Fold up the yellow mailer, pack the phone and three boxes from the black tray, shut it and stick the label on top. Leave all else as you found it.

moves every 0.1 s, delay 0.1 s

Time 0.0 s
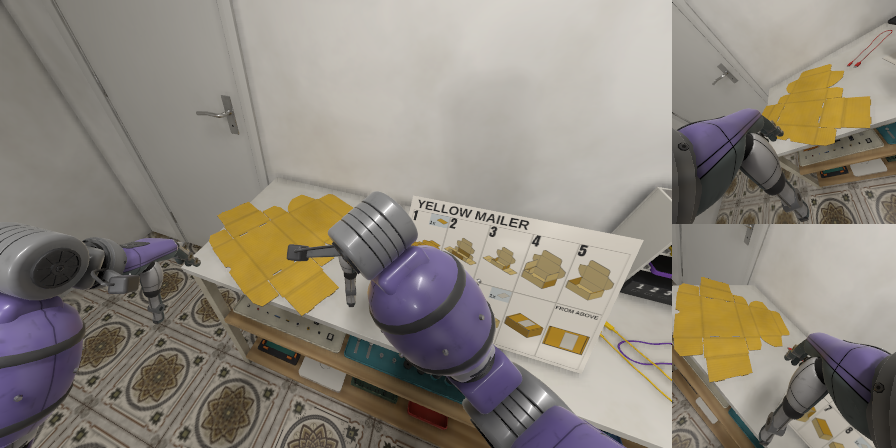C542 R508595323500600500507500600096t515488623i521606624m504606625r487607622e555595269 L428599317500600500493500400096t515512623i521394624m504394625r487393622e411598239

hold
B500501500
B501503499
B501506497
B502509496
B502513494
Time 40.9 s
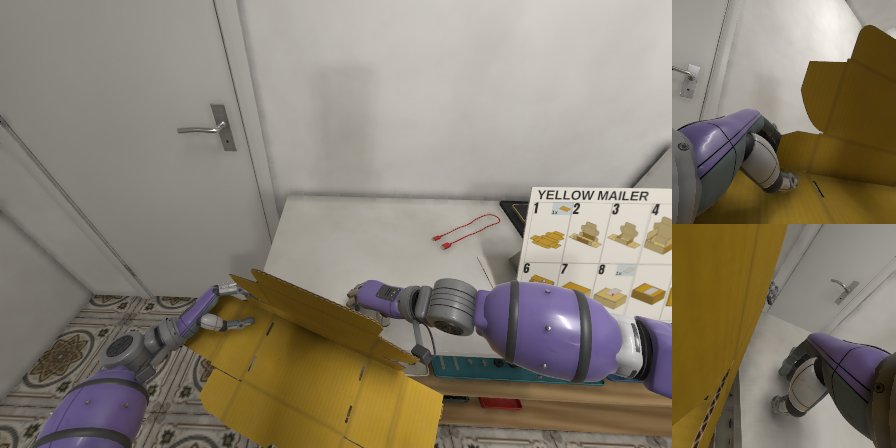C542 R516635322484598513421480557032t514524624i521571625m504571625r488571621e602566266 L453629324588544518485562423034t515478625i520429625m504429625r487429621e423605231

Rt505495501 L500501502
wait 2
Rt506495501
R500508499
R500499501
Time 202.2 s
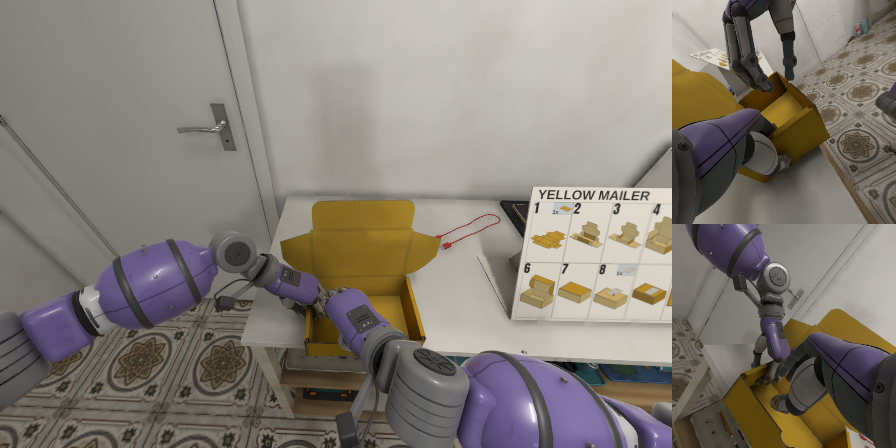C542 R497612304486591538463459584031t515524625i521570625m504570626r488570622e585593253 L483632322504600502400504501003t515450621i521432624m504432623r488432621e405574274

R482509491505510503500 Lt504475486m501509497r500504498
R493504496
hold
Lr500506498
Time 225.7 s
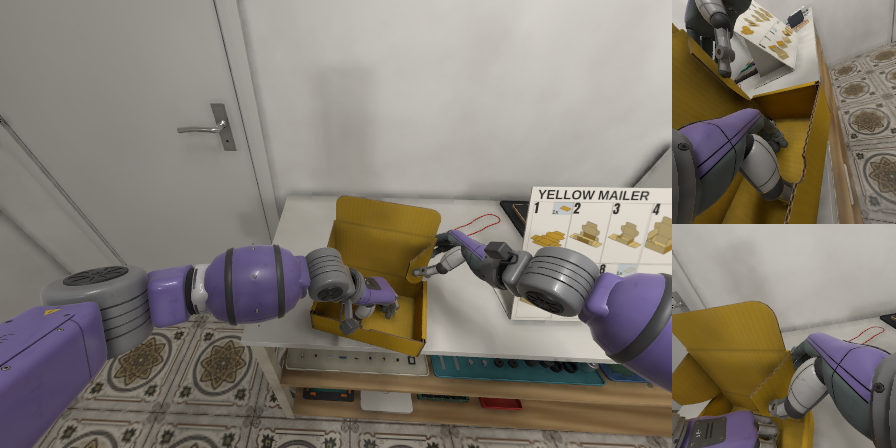C542 R542601336431570518526500597042t516518624i521574626m504575625r487575622e617561246 L522635322501600498410500457057t515492624i521421625m504420624r487418622e430572291

R498501502
Rt501502500 Lt501494500i500499500
Lt501493500m500499501
Lt501492500i500500501
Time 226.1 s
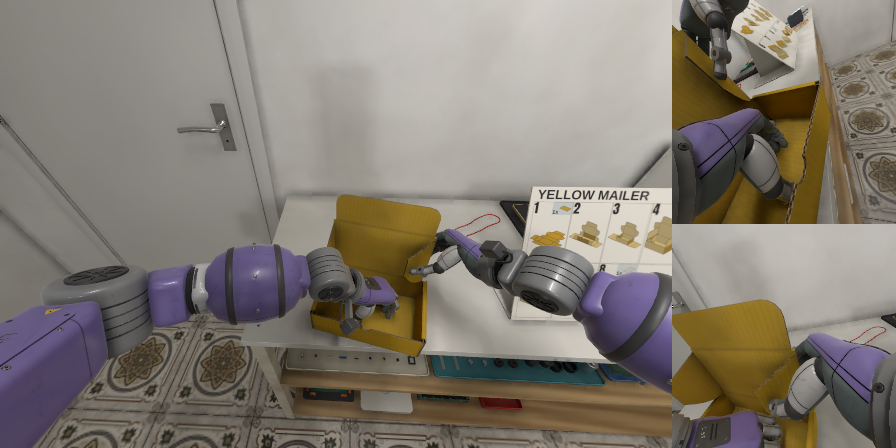C542 R541601336431569519526500597041t516519624i521574626m504575625r487575622e617561246 L522635322501600498410500457057t515492624i521421625m504420624r487418622e430572291

Rt501501501
R500501502t499499501i500494500m500495500r500495500 Lt501494500
R498501504e499498504 Li500499500m500498501
R497501506t499499500i500494500m500495500r500495500 Lt500495501
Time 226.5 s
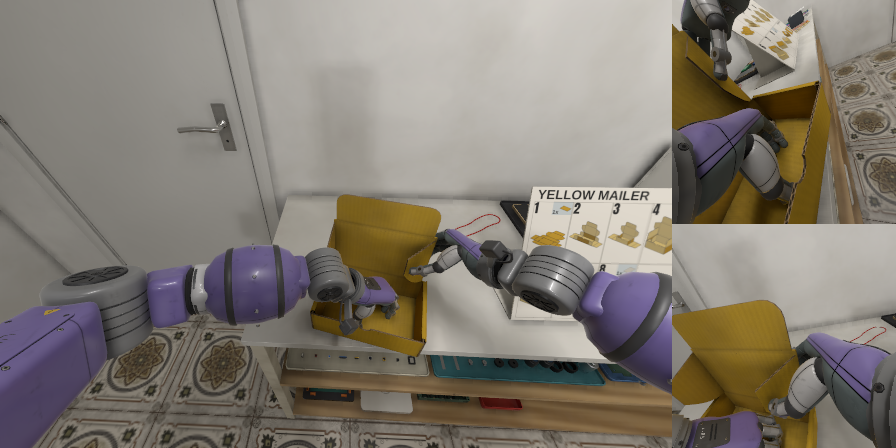C542 R541601336431569519526500597038t515518625i521570626m504571625r487571622e617561247 L522635322502600498410501457057t515492624i521421625m504420624r487418622e430573291

R496501506i500494500m500495500r500495500 Li500498500
R497501505i500494500m500495500r500495500 Lt500496501
R498501505i500494500m500495500r500495500
R498502505i500494500m500495500r500495500 Lt501493500i500499500m500499501
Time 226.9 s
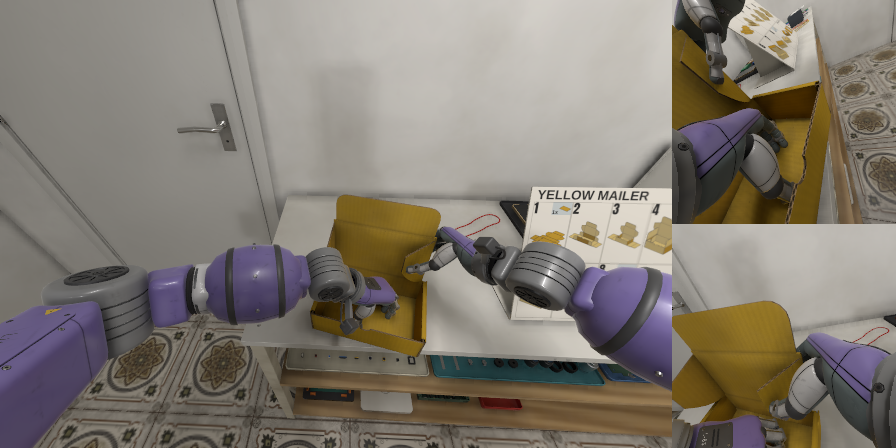C542 R540601338430569519526500597032t514517625i521563626m504565625r487565622e616562248 L522635322501600498410500457057t515492624i521421625m504420624r487418622e430572291

R499502506i500494500m500495500r500495500 Lt501492500i500501500
R501501506i500494500m500495500r500495500 Lt501491500
R501501505i500494500m500495500r500495500 Lt501492500
R501501505i500493500m500495500r500495500 Lt501493500i500500501
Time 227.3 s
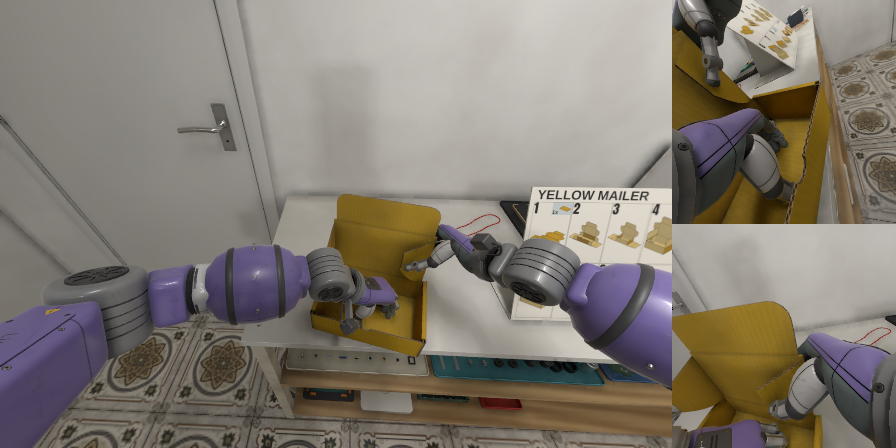C542 R540601339430569519526500597027t514516625i521556626m504559625r487559622e615562249 L522635322501600498410500457057t515492624i521421625m504420624r487418622e430572291

R501501505i500496500m500495500r500495500 Lt501494500
R500501504i500499499m500495500r500495500 Li500499500m500498501
Ri500500499m500494500r500495500 Lt500495500
Rt501516498i499492498m501498499r500492500 Li500498500
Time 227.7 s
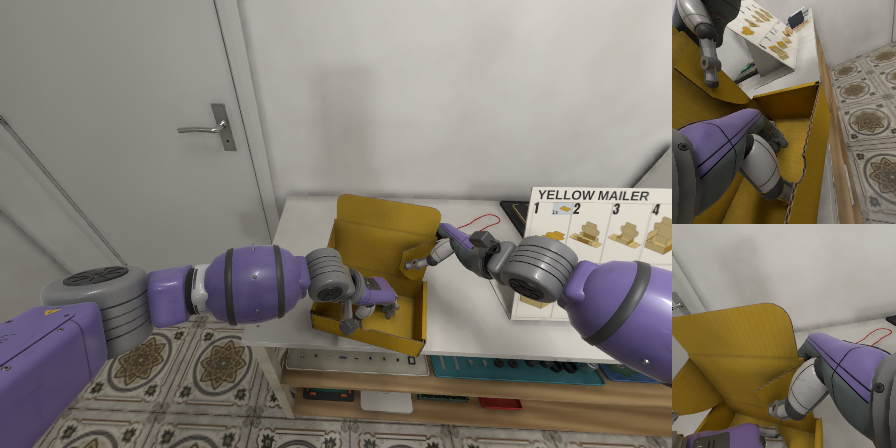C542 R540601340431569519526500597022t514515625i521551626m504553626r487553622e615562250 L522635322502600498410501457057t515492624i521421625m504420624r487418622e430573291

Rt502527494i499487495m501497497 Lt500496501
Rt503534490i498483492m501495496
R501501502t502520494m500497497r501494497
Rt501514497i498486494m500496500r502493496
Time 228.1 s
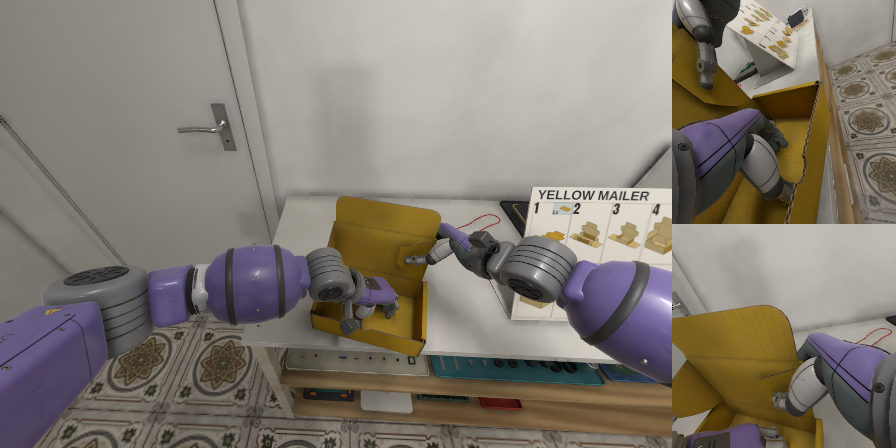C542 R540602340431570519526500597004t515529623i522547625m505549622r487548622e615562250 L522635322501600498410500457057t515492624i521421625m504420624r487418622e430572291

Lt501494500i500499500m500499501
Rt501517496m500497500 Lt501492500i500501500
Rt502523493i499486493m500497498 L496514498t501491500
Rt502526491i500485492m500497498 L496508498t501492500
